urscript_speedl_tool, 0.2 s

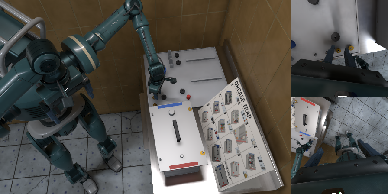R -251 582 372, 0 100 0, -72 0 -69, 110. L -12 1084 750, 0 100 0, -38 0 -92, 31. Base. Camera 1144, -6 83 56, 100 7 0

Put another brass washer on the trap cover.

speedl(in_tool([0.000, 0.000, 0.000, 0.00, 0.00, 0.00]), a=5) # right
rq_move(0) # right
speedl(in_tool([-0.041, 0.002, 0.040, 0.00, 0.00, 0.00]), a=5) # left
rq_move(183) # left
set_base([0.000, 0.000, 0.00])
